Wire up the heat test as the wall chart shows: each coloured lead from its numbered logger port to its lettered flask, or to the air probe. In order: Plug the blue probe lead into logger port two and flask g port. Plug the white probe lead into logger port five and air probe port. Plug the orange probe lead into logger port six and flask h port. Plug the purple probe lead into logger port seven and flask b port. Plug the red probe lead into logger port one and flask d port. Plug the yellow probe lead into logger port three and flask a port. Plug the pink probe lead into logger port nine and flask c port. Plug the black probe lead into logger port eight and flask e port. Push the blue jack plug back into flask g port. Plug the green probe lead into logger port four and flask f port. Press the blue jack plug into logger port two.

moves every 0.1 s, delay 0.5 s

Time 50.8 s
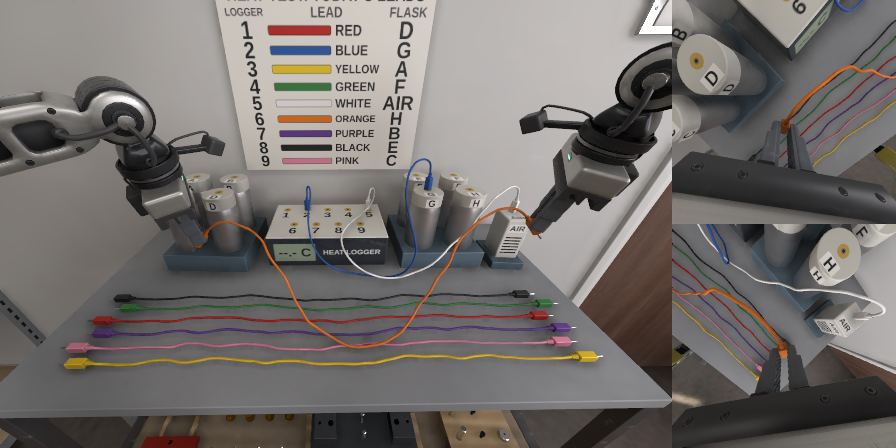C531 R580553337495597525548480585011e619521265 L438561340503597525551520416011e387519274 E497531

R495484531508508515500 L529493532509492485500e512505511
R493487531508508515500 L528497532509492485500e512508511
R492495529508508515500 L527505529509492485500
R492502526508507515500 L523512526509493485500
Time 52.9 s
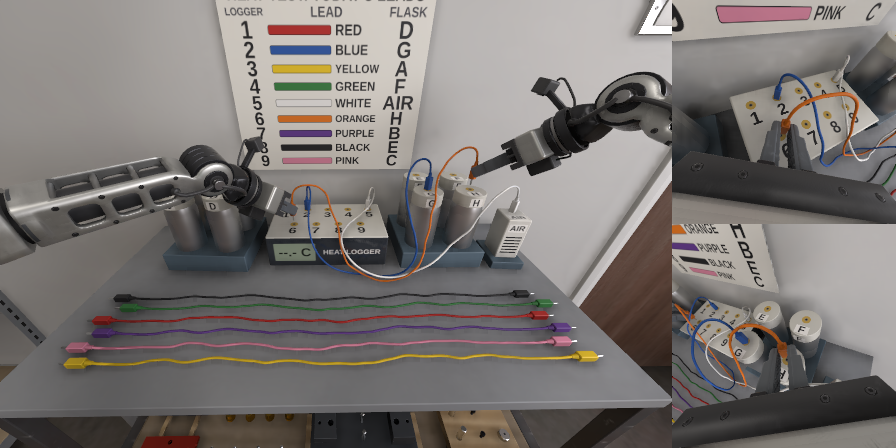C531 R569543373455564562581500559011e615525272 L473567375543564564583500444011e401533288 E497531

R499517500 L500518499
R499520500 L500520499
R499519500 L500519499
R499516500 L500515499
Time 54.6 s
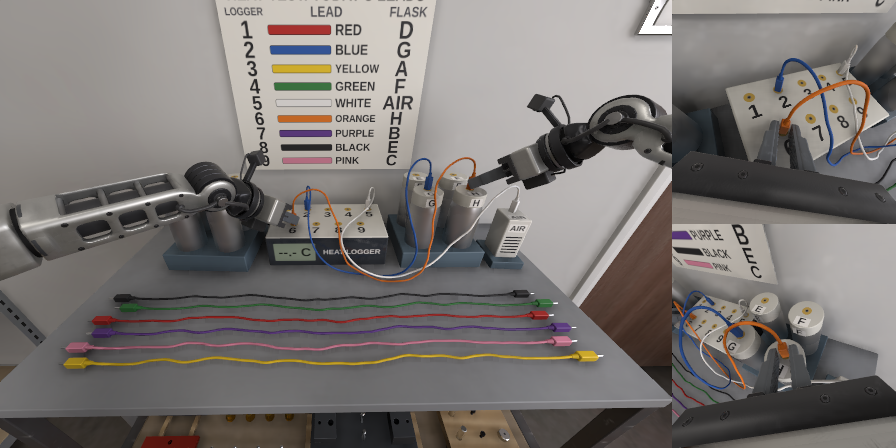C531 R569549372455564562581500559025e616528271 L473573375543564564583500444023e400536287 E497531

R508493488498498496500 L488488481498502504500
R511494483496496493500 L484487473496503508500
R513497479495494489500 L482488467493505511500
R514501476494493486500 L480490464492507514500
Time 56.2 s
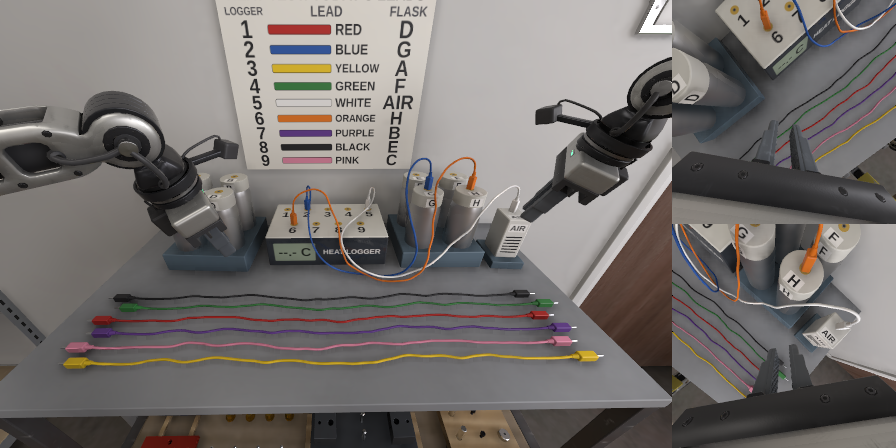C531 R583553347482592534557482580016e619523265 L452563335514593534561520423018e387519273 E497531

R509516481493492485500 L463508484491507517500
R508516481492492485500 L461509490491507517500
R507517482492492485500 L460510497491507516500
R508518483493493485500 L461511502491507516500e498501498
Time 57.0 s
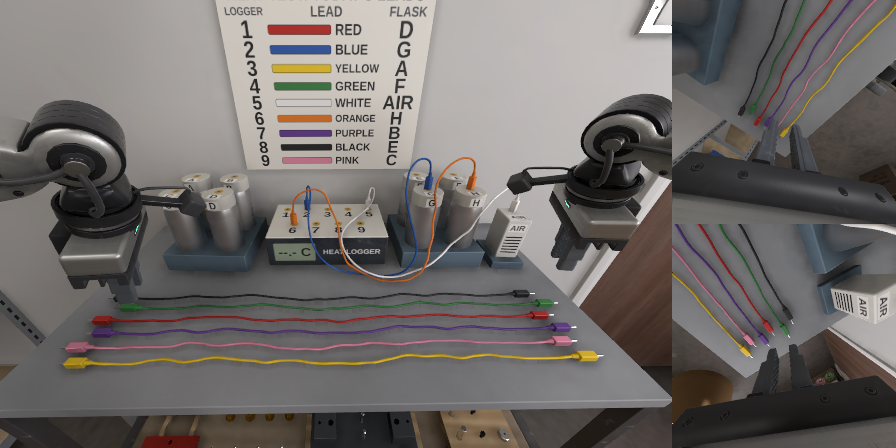C531 R591567329524596512525482595016e620524264 L424566312470595510530519407018e382517266 E497531

R504522493493492485500 L480527505492507515500
R502520496493493486500 L487525503493507514500
R501515499495495490500 L493520502495505510500
R502510500497497494500 L497515501497503506500
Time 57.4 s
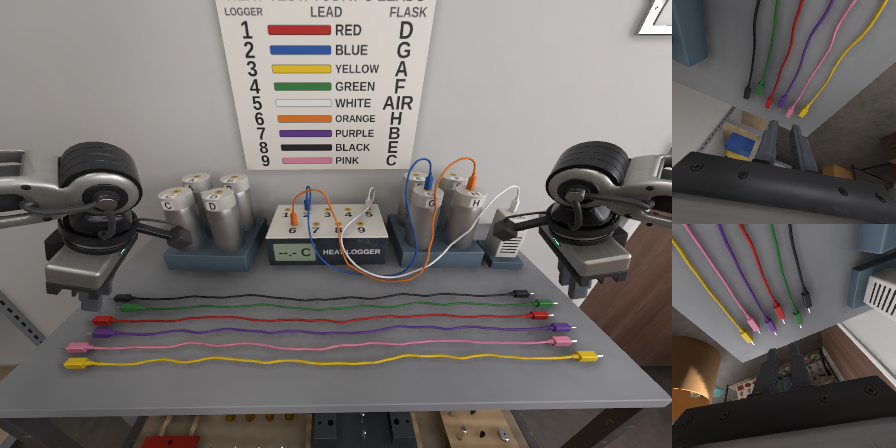C531 R594576322544590505510489599016e619525266 L407573315449586502516511402018e382517266 E497531

R501505500 L500508500499502503500
hold
hold
hold
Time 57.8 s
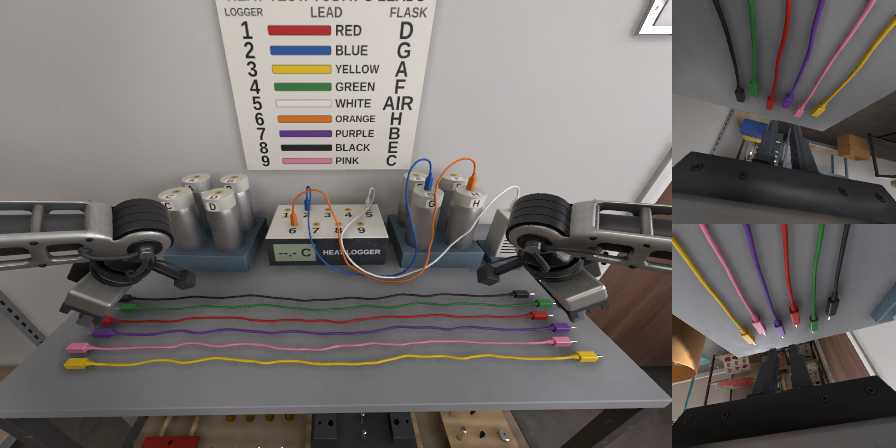C531 R596584320560580503499497600016e616527271 L400583316433575499505503400018e385521271 E497531

hold
hold
R499507501500501500500 L499507501
R498513502e497501505 L498514502499499500500
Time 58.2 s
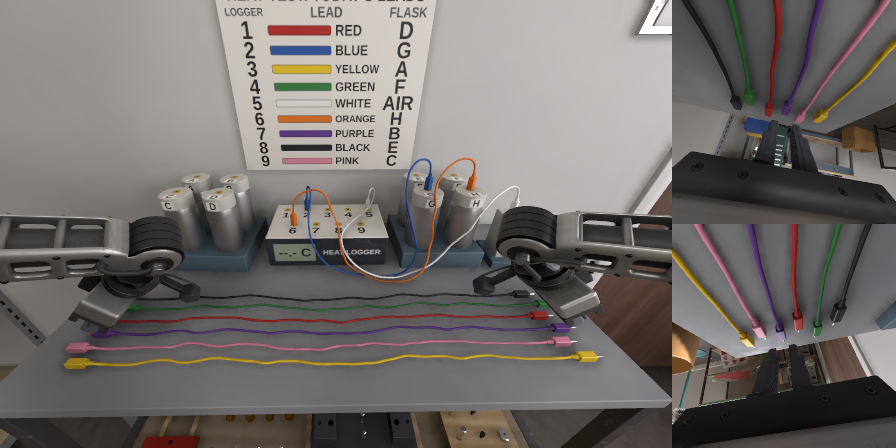C531 R596587320565576503496500600016e615528274 L399587317429570499502500400018e387522274 E497531

R498516501500501500500e496501506 L498516502
R499514500 L499514501
R500510499 L500510500
R500504500
L500501500
R500500500500500500484 L500500499500500499482
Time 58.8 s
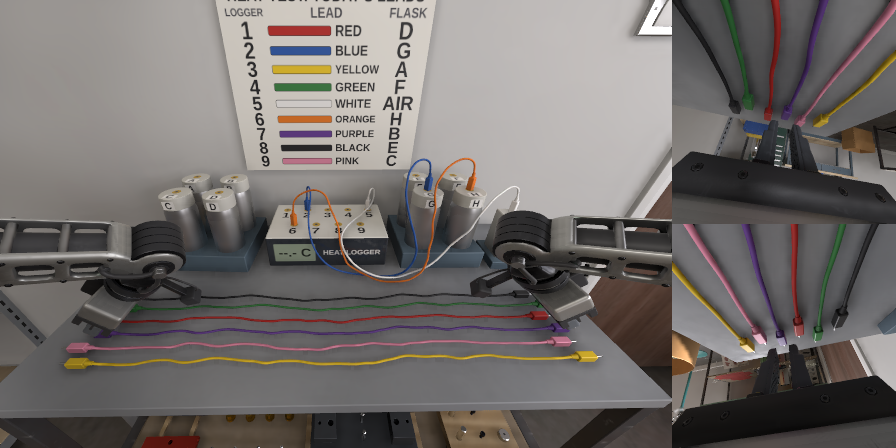C531 R596589320564577502497500600016e614529275 L399589317429571499502500400018e387523275 E497531

hold
L500500500
hold
R499499500 L501499500
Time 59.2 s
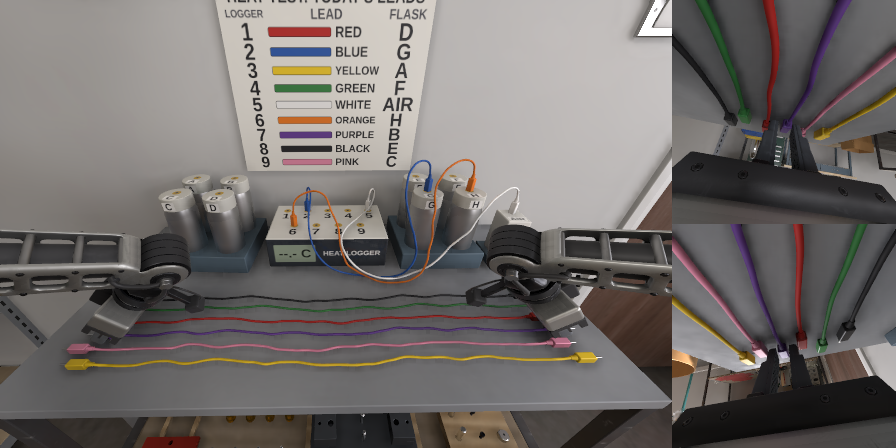C531 R596595320564576502498500600016e613530276 L399595317429570498503500400018e388526276 E497531

R497493501500501501500 L502494500501500499500
R493485502501501503500 L504488501502499498500
R486475503503503507500 L506479503504496494500
R479468505505506511500 L508472506506494490500
R471463507507507513500 L510467509507492487500
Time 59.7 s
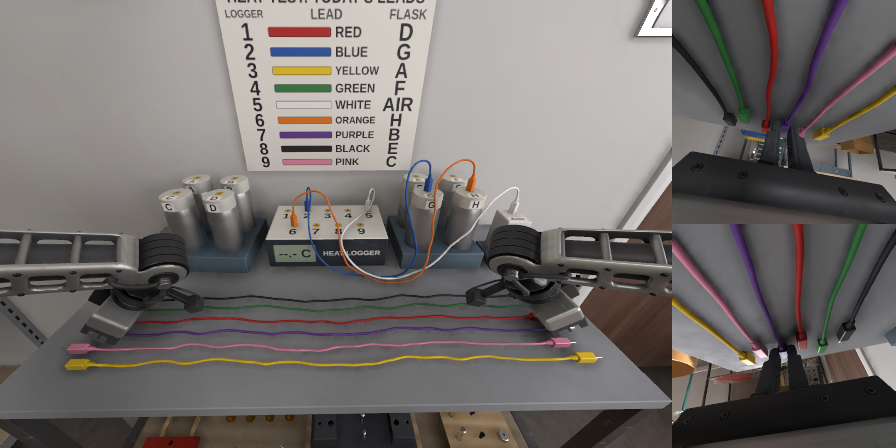C531 R596595320564576502498500600011e613530276 L398595317430571498503500400011e387526275 E497531

R464462510507507514500e491478506 L512465513508492487500
R460465513507508514500e487477510 L513465516508492487500
R458468515507508514500e485482512 L512466518508492486500
R457471515507507514500 L512467520508492486500e502487498
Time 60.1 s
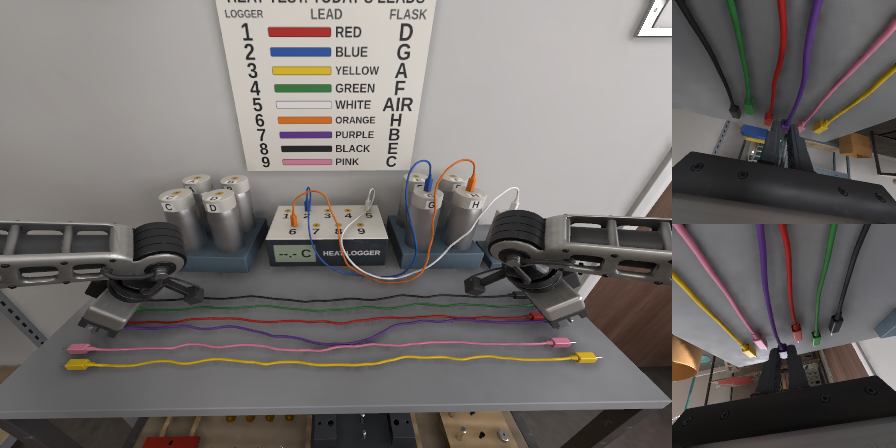C531 R593590321562579502499499600011e614528275 L400591317432573498504502400011e386524274 E497531

R457473515507507514500 L511468521508492487500e504487500
R456474516507507515500 L512471523509493487500
R455474518507507515500 L512473525509493486500
R454475520507507514500 L511474527509492486500
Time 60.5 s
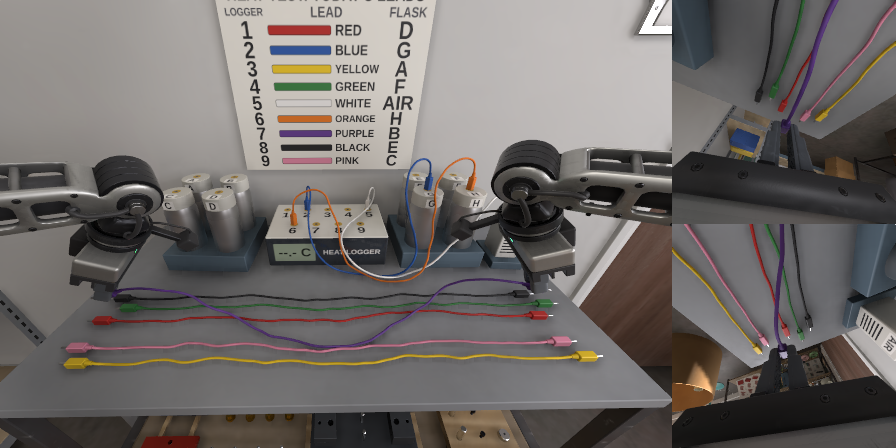C531 R578572325543590505512489599011e610519278 L405574323449586501518512402011e385518270 E497531

R454477521507508514500 L511474527508492487500
R454480522507508514500 L511475527508492487500
R455482523508507514500 L512476527509492486500
R456484525508507515500 L512479528509492486500
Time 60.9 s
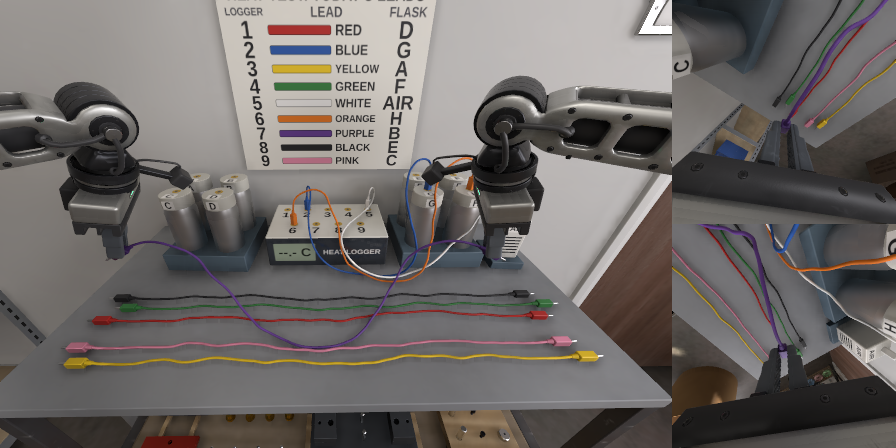C531 R561561331527596510524483596011e603514283 L409562331464593506531518407011e386514270 E497531

R456484526508507515500 L512480528509492487500
R457486526507507514500 L513482529509492487500
R457489527508507514500 L512484530509493487500
R458492530508507514500 L513487532508493486500
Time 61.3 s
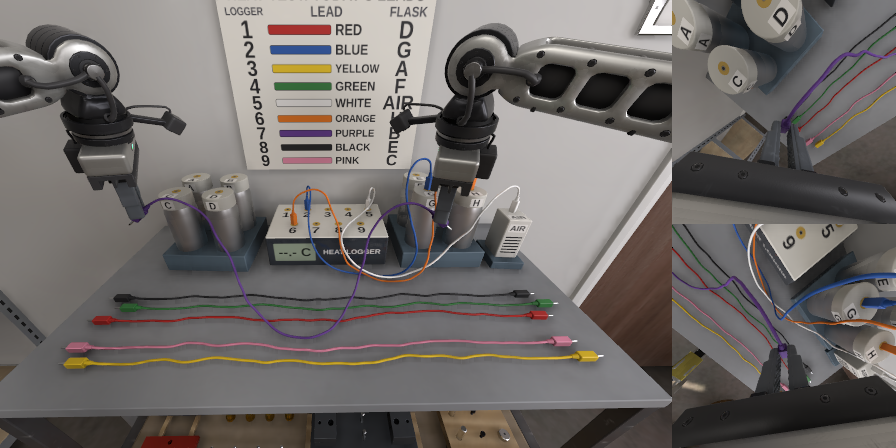C531 R541550339508598518539481590011e594510290 L415550342483597514546521413011e390511273 E497531

R460494533508507515500 L514490533508492486500
R461497534508508515500 L514492533509492487500
R462500534508508514500 L514494532509492487500
R463509532508507514500 L514497531509492486500
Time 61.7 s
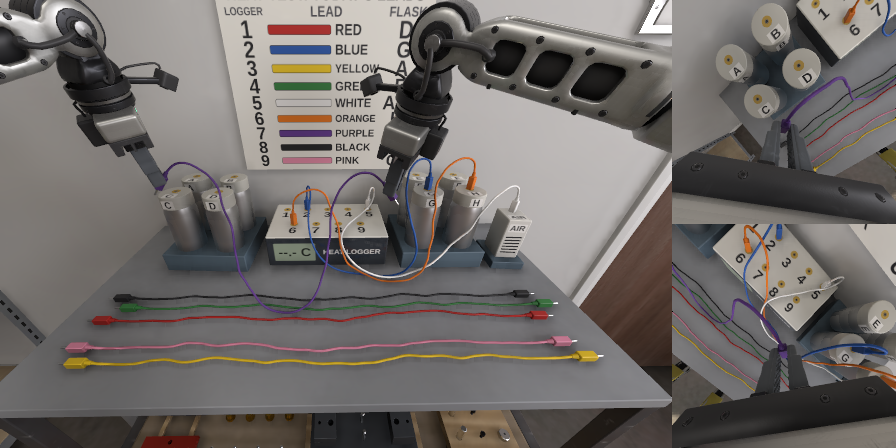C531 R522543350489595528553481583011e583509295 L420541354500597526560521423011e394510277 E497531

R466519529508507514500 L514499531509492486500
R478534520508508514500 L513504529509492487500
R490543509508507514500 L512509526508492487500
R499543501506505512500 L510513522507494489500
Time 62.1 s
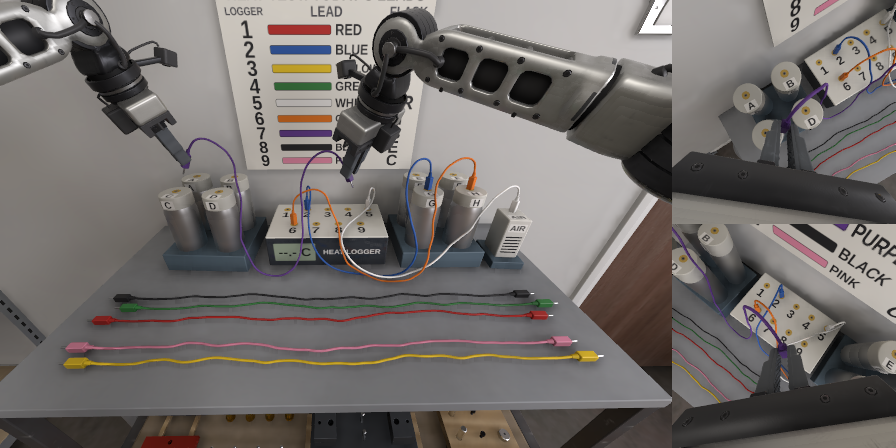C531 R502540365472586542566486573011e573512300 L426535370518590540574515434011e399511282 E497531

R500535498504504509500 L508514517506496492500
R500526498 L506512511503497496500
R500518499 L504508507
R501510500500500500500 L503504503500500500500
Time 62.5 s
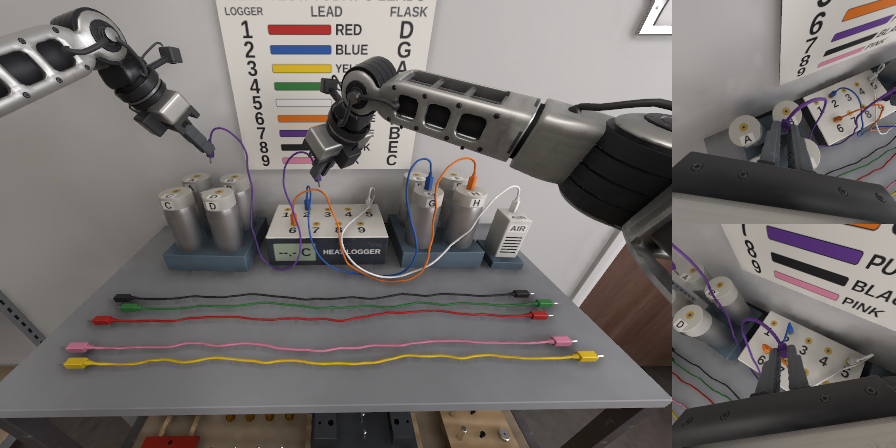C531 R488547376461574554576493564011e566519303 L432535383529579554583507445011e403515287 E497531

L501502501
hold
hold
hold
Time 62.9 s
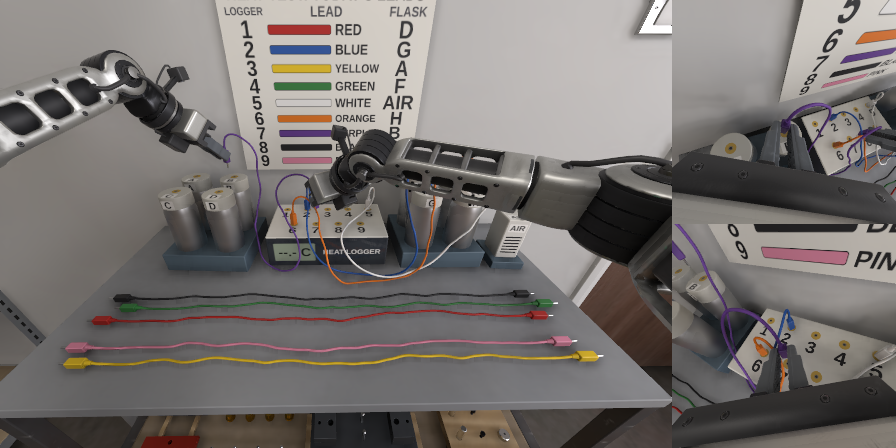C531 R487563377455565562581500559011e572529303 L436541391534571562587500451011e404520288 E497531

R499502498 L502503497501500498500
R499505497 L503505495502500497500
R499508498 L502507497
R500508500 L501507499
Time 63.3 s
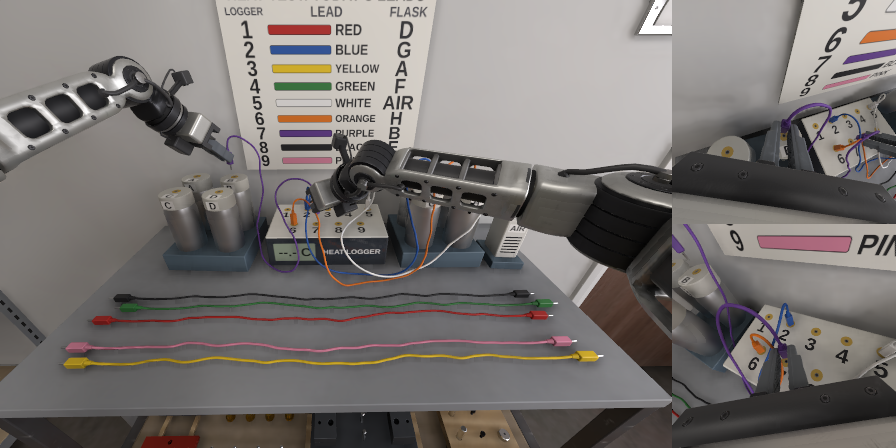C531 R487565377455564562581500559011e573531303 L437542392534571562587500451011e405521289 E497531

R500509500 L501508500e498499498
R500509500 L500509500e498500498
R500512500 L500511500
R501515501 L500515500
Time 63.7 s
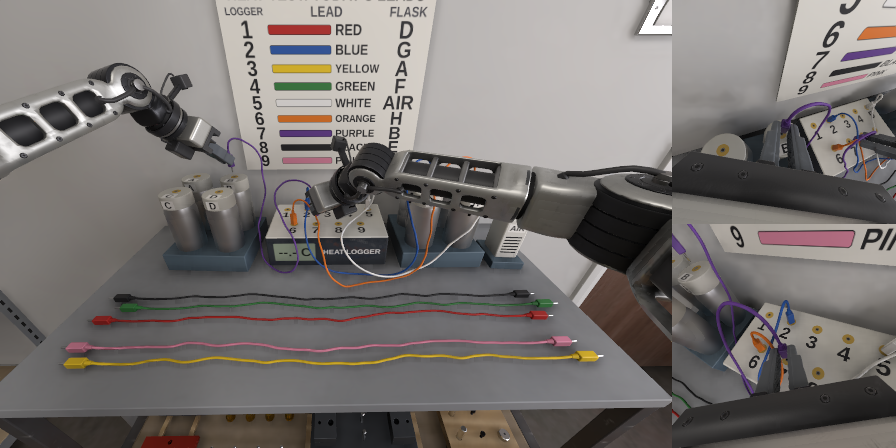C531 R487566376455564562581500559011e573531303 L437543390536569563587499451011e402522288 E497531

R500517501 L500517500
R500520501 L500519500
R500518501 L500519500
R500515501 L500514500
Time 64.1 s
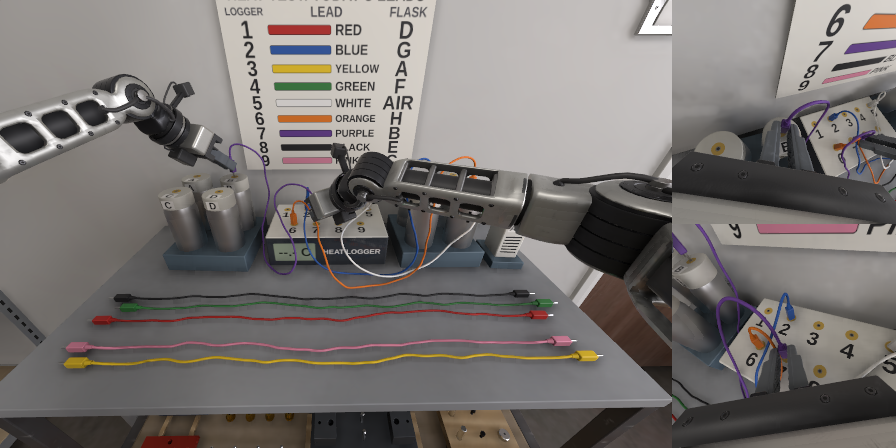C531 R487569376455564562581500559011e573533304 L438546391536568563587499451011e401522287 E497531

R500509501e497497501 L500508500
R500504500e498494501 L499501500
R500502500 L499500500
hold
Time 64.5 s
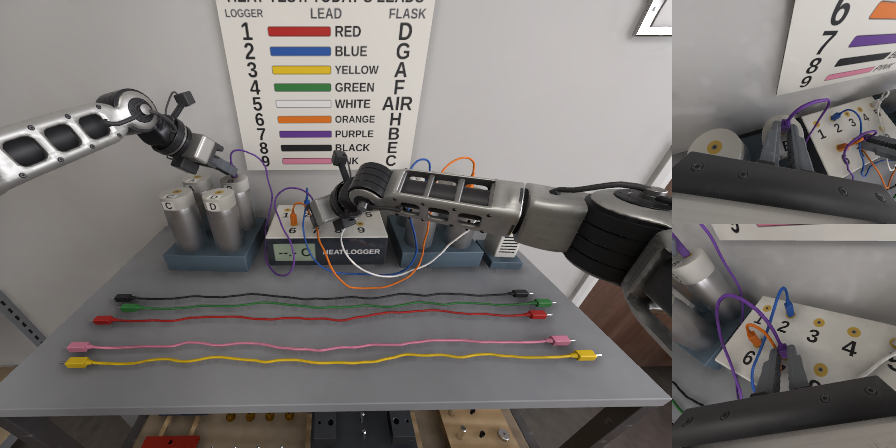C531 R487572376454562563581500559011e573535304 L437549391536566565588500452011e399525287 E497531

hold
R500502500499500499515 L499500500500500500514
R500502500499500499511 L499500500500500500511
hold
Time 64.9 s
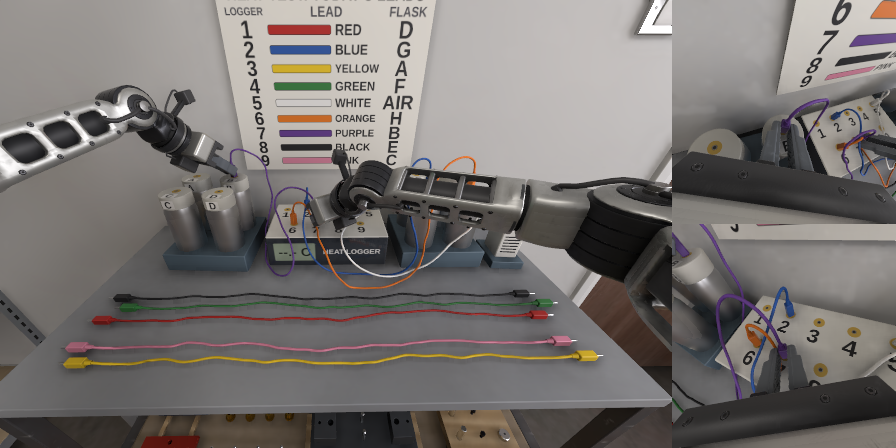C531 R487572376454563562581500559011e573534303 L438549390536568564587499451011e400524286 E497531

R500500500500500500500
R501499499 L500499499
R504496496 L498496496
R509492491 L495492491499500501500
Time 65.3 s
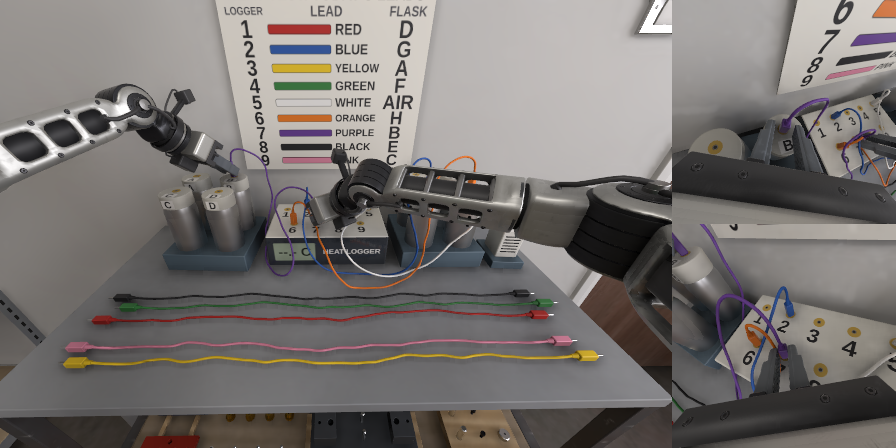C531 R487572376455564562581500559025e573533303 L437549390536568563587499451025e400524287 E497531

R517488482498498496500 L490489484498502504500
R525486476496496492500 L486488477496504507500
R531487472494494489500 L483489473494507510500
R534489471493493486500 L482491472492508513500
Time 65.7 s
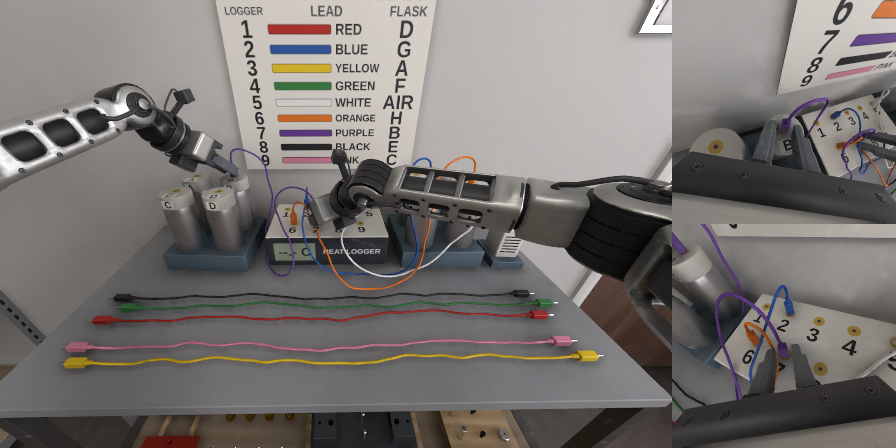C531 R487572375455564562581500559022e573533303 L437549390536568563587499451022e400524286 E497531

R536492472492492485500 L481494470491509514500
R537495473492492485500 L480497468491509514500
R537496473492492484500 L479500468491508514500
R536496473492492484496e515485488 L480502469491508514496
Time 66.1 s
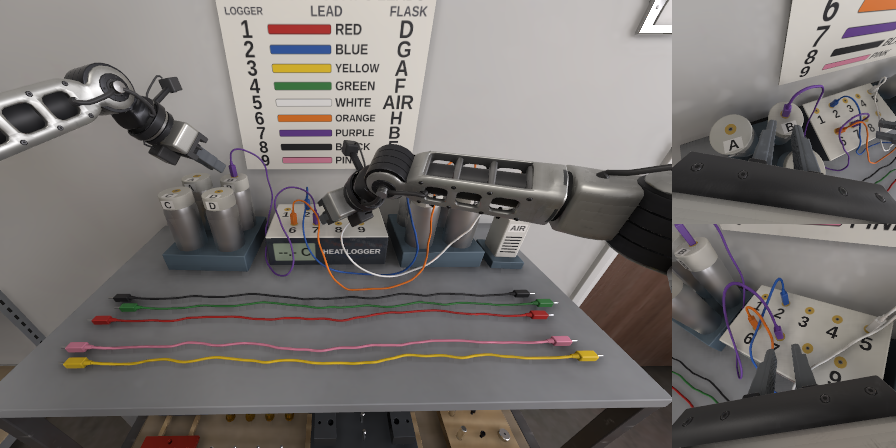C531 R496567367458570558578496562022e580529301 L433544382534573559585503448022e396521283 E497531

R537497474492492484500e514486488 L480505470491509514500
R538498475491492484500e514490488 L481507470491509514500
R540500476491492484500e513492488 L482511470491509514500
R541501479492492484500 L483513471492509514500
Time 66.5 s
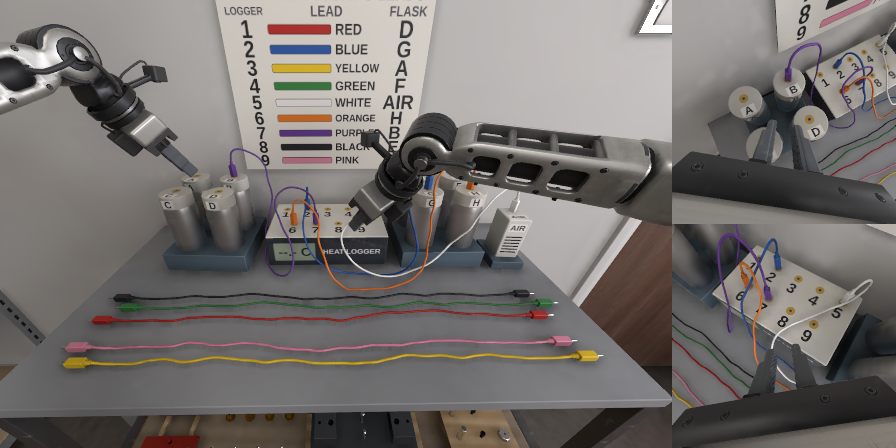C531 R511563355468583546569487571022e590523295 L424541369524586545576513436022e392516278 E497531

R541502481492492484500 L483516472492508514500
R541503483492492485500 L483518473491508514500
R542504484492492485500 L484520475491509514500
R543505485492492484500 L485521476491509514500
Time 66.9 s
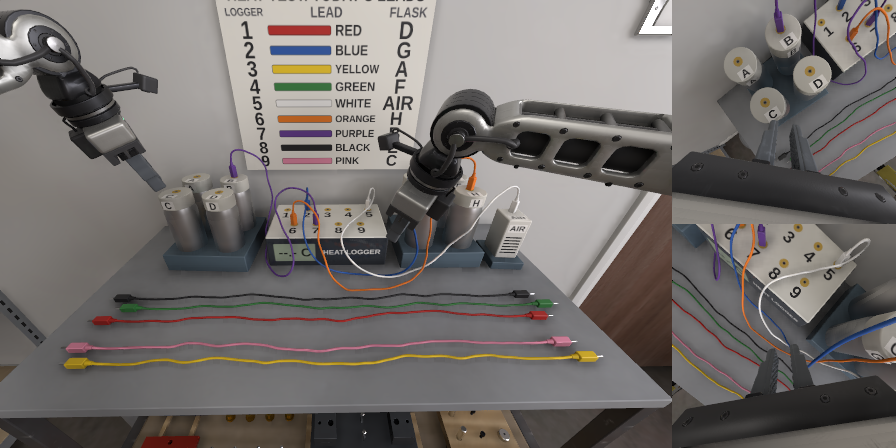C531 R527562344484593533556481581018e597518290 L416544356510594532564518425018e389514274 E497531

R544507488492492484500 L486523477491508514500
R545509490492492484500 L486523478492508514500
R544511492492493484500 L487524479492509514500
R542512494492493485500e507502493 L487525479491509514500
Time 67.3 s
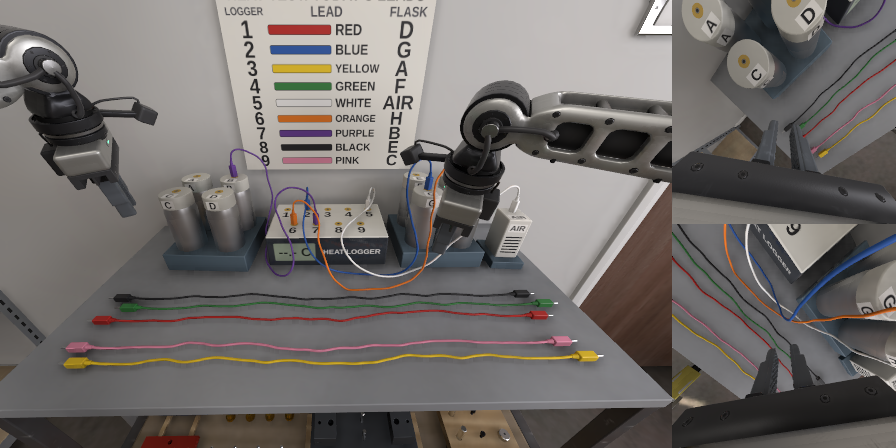C531 R545563336503598521542480589018e602516285 L408551344493598519549521415018e385515269 E497531

R540514493492492485500e506500493 L488527482491508514500
R539516492493492485500e507504493 L488528484492508514500
R536521493493492484500 L489529486492509514500
R532526494493492484500 L490530488491509514500e503504506
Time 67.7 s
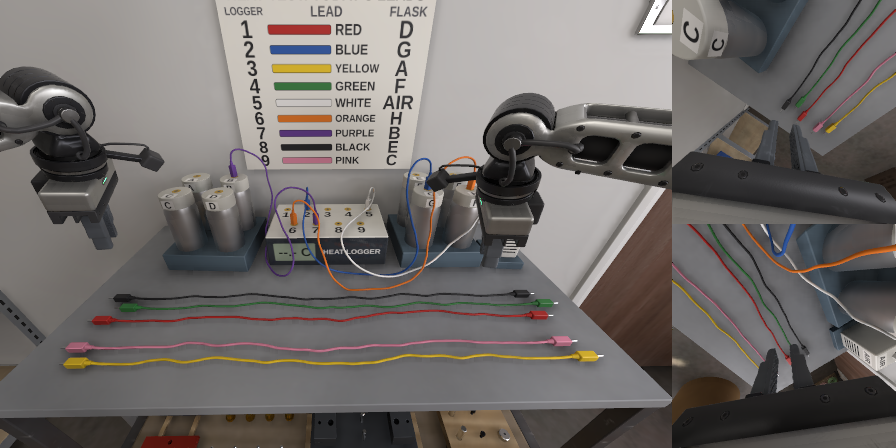C531 R562566332521597513528482594018e607517281 L403560335476597511535519408018e382517266 E497531

R524526496493493485500 L492528493492508514500
R516525497493493486500 L494525496493508513500
R509520499495495490500 L497520498494506509500
R504514500497497494500 L498513500496503505500
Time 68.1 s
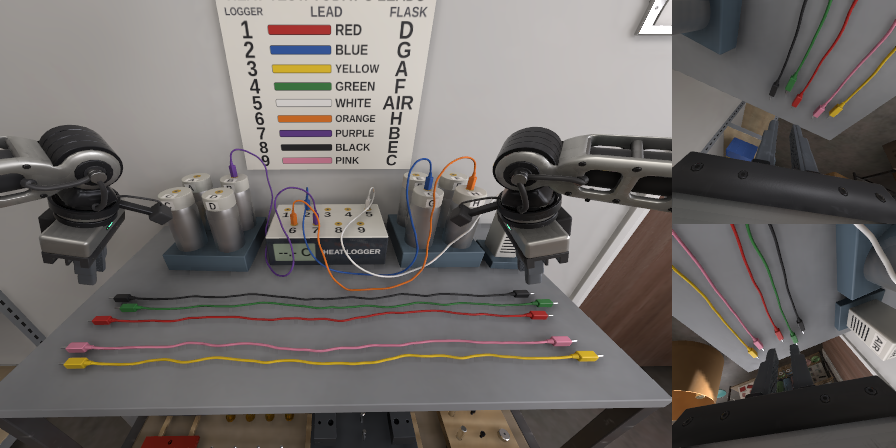C531 R581573328544590505511489599018e610518277 L397573326455589503517512402018e381520265 E497531

R501507500 L499506500499501503500
R500503500
hold
hold
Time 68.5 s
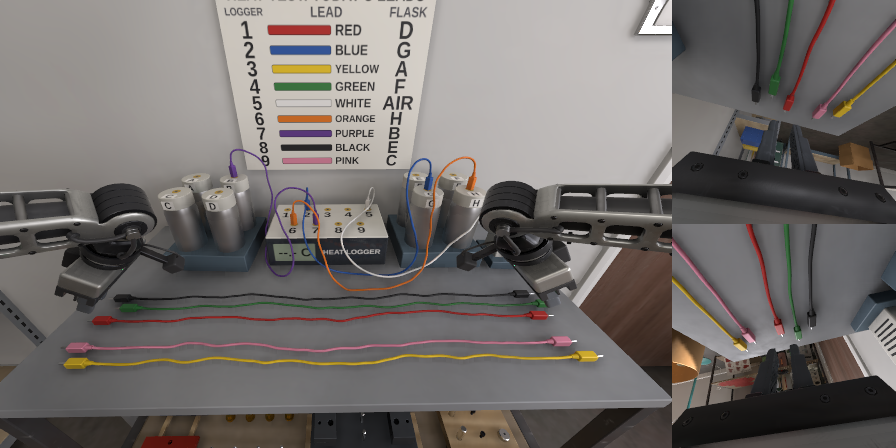C531 R591584326562579502499499600018e610522279 L394584323438579499504502400018e383522269 E497531

hold
hold
R498506500500501500500 L501506501
R496513501500502500500 L501513502500500499500
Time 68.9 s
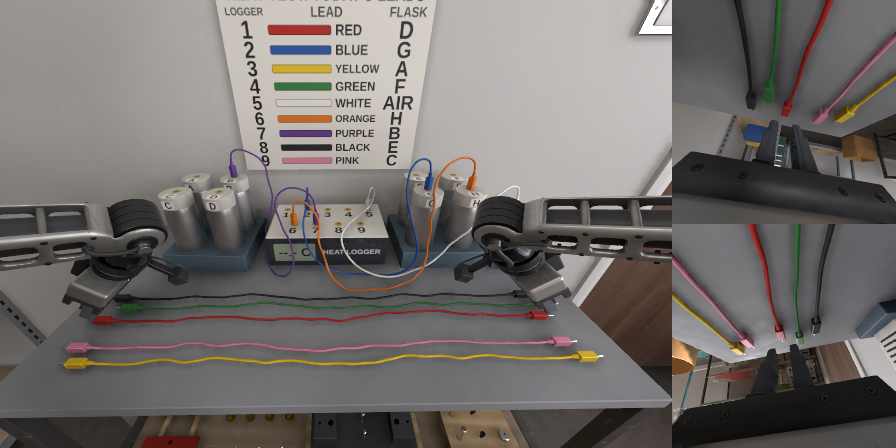C531 R591587327564576502497500600018e608524281 L393587323435576499502500400018e384524271 E497531

R497515501 L501516501
R499513500 L500514500
R500509499 L500509500
R500505500 L501505500
L501502500
hold
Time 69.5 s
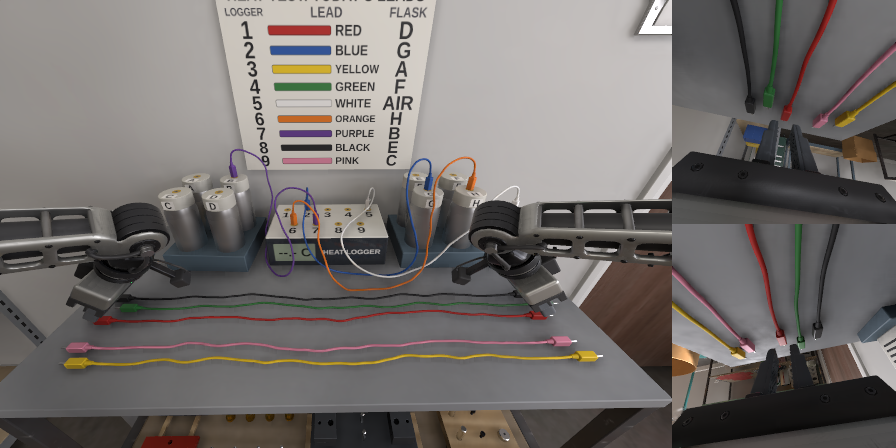C531 R591590327564577500499500600018e607525282 L394589323436577499502500400018e384525272 E497531

R500500500500500500482 L500500500500500500482
hold
hold
hold
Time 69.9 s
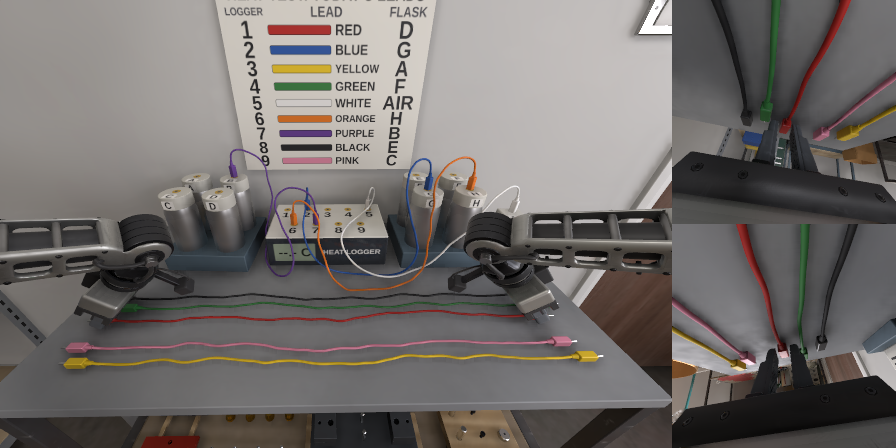C531 R590594327564576500499500600018e607527283 L394594324436577499502500400018e385527273 E497531

R499499499 L500499500
R498492497501501501500 L501496500500500499500
R495484496502502503500 L503491501501499498500
R490474496504504506500 L506484502503497494500
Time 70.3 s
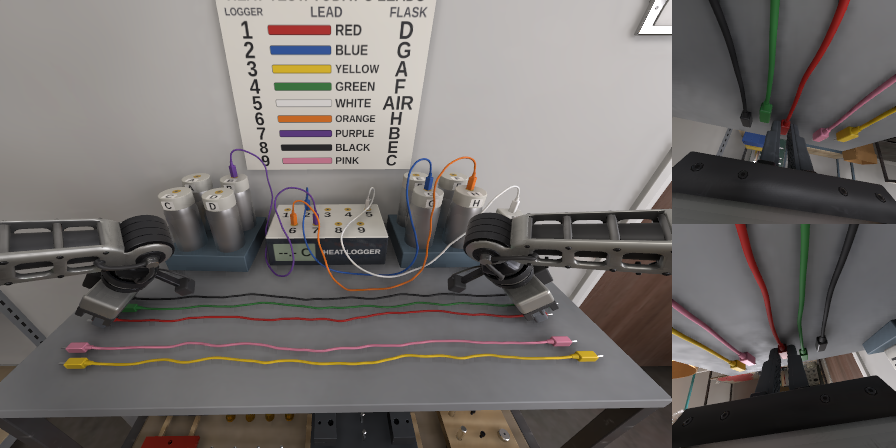C531 R590594327564577500499500600011e607527283 L394594324436577499502500400011e385527273 E497531

R484466498506506509500 L508479503505495490500
R475461503508508511500e499482497 L510475505507493488500
R467462509508509512500e491474503 L511474508507493487500
R462466514508509512500e485476508 L512474511507493487500
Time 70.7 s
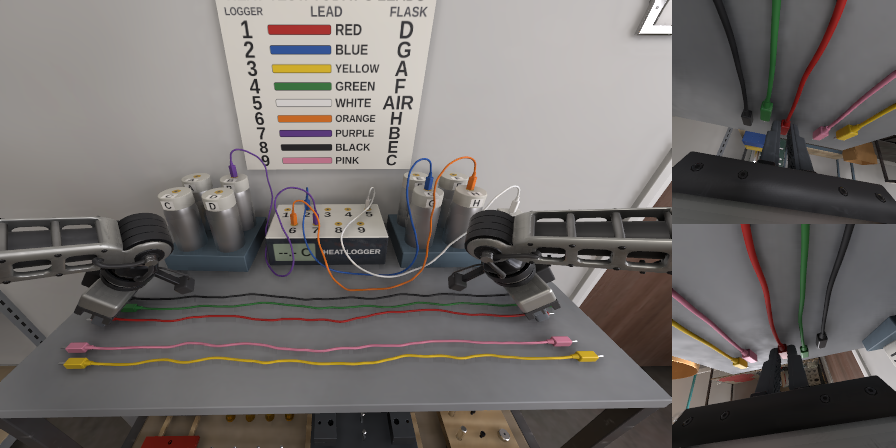C531 R590592326564577501500499600011e607526283 L394593324437577499502500400011e385526272 E497531

R460470517508508513500e483483511 L513475512507493487500
R458474521508508513500 L514476513507493487500
R457478524509509512500 L514477514507494487500
R457482526509509512500 L514478515507494487500
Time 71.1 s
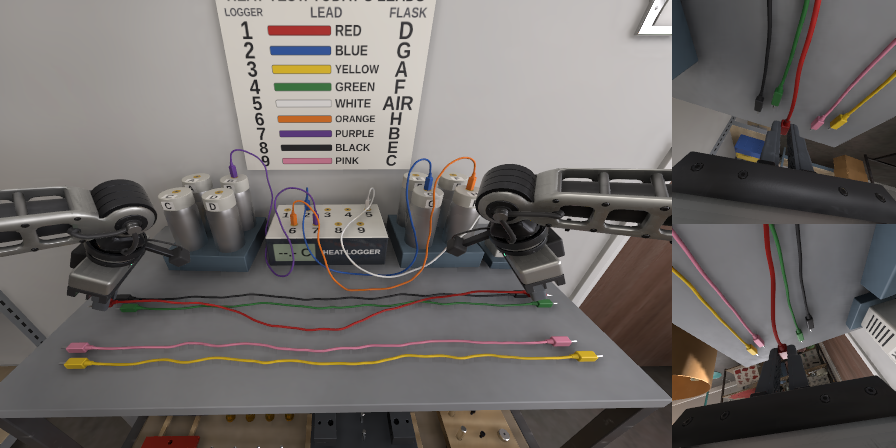C531 R581577326552585503510490599011e609521280 L398583325449586501511508401011e383524269 E497531

R458484526509508513500 L514478515507493487500
R458486525509508513500 L514478515507493487500
R458487525509508512500 L513479516507493487500
R458488526509508512500 L513480516507493487500
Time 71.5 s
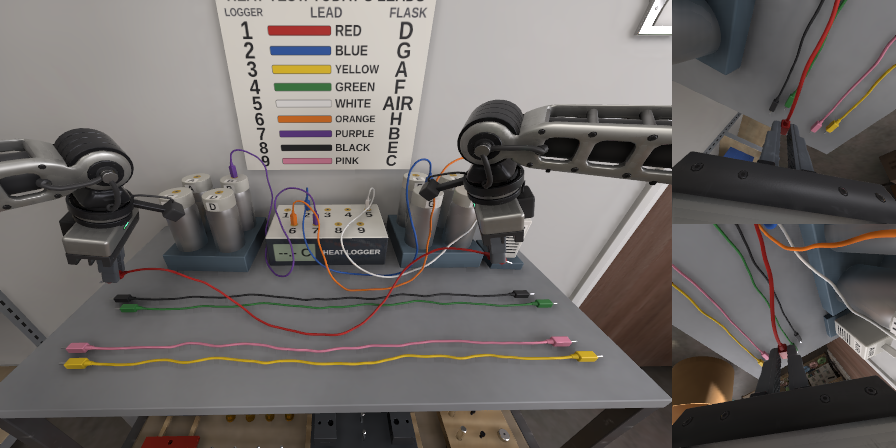C531 R563564334536593508526482595011e602513284 L404573331466594506523515404011e382521268 E497531

R457488527509508513500 L513480515507494487500
R457489526509508513500 L513481515507494487500
R457490526509509513500 L513482516507493487500
R457492526509509512500 L514483516507493487500
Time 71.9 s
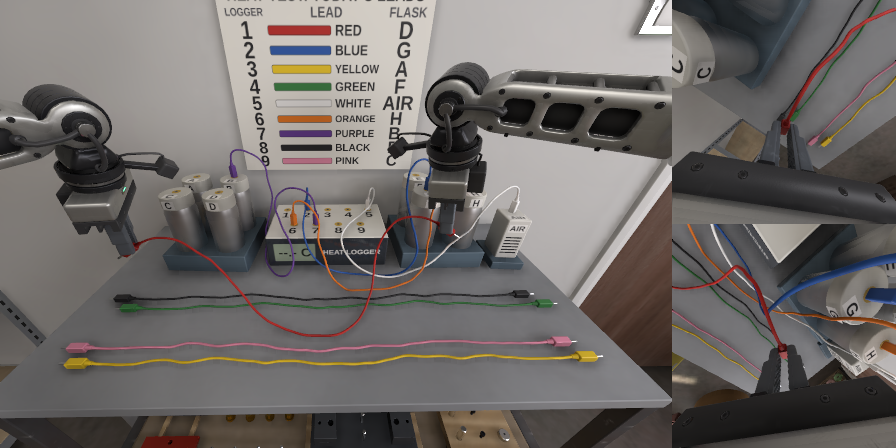C531 R545558345520597517542476588011e592510291 L410563337484598514536519409011e382519268 E497531

R457494526509508512500 L514482516508493487500
R457496526509508513500 L513482516508493487500e501496500
R458496526509508513500 L513482516507493487500
R459498526509508512500 L514482517507494487500
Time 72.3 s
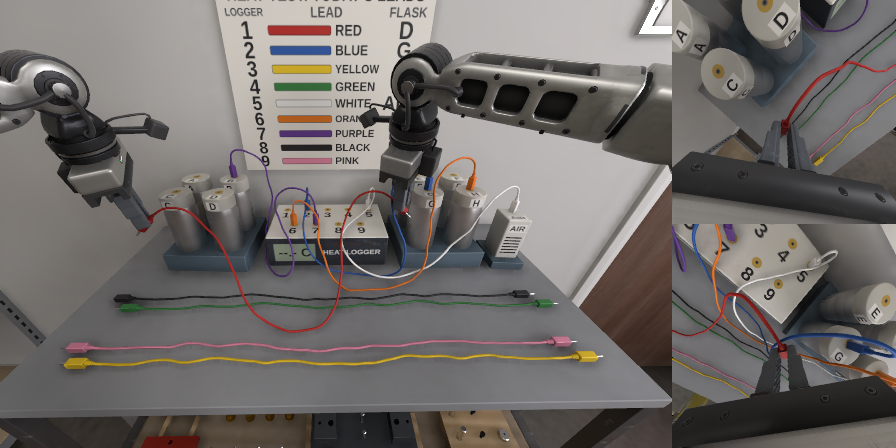C531 R526553356505596527557475578011e581510296 L415555344502597523549519415011e383518268 E497531

R459499526510509512500 L514484517507494487500
R459501526510509513500 L514485517507493487500
R459503526509508513500 L514485517507493487500
R459505526509508512500 L514486518508493487500
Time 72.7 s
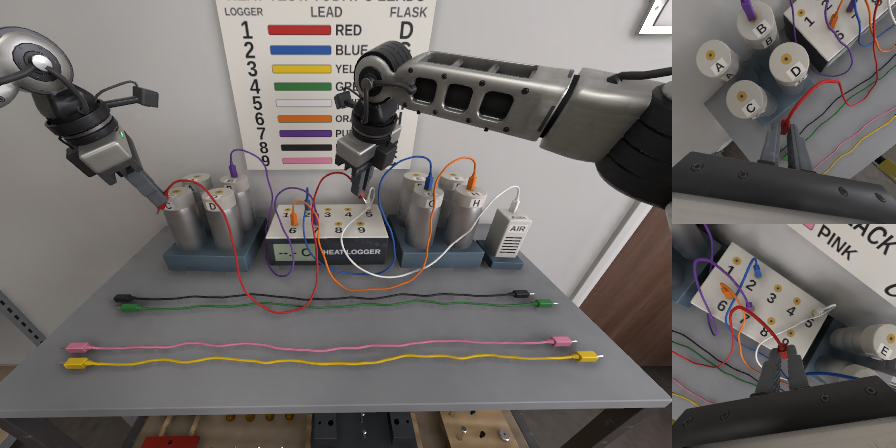C531 R508550368491592539571478567011e569511301 L421547351517592535561518423011e384517269 E497531

R459508526509509512500 L513490518508493487500
R462513525510509512500 L512499517507494487500
R468519523510508512500 L511508516507494488500
R479524517508507510500 L508512513506494490500
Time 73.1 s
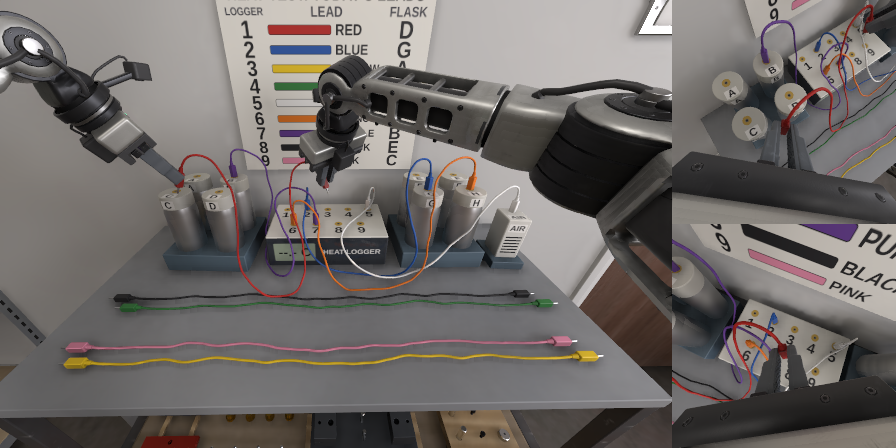C531 R490550379481583552582485554011e556514303 L427540358530584546571512431011e385517270 E497531

R490526512506505507500 L506511510504496492500
R496522508503502504500 L504508508502498496500
R499517505 L504506506
R500509502
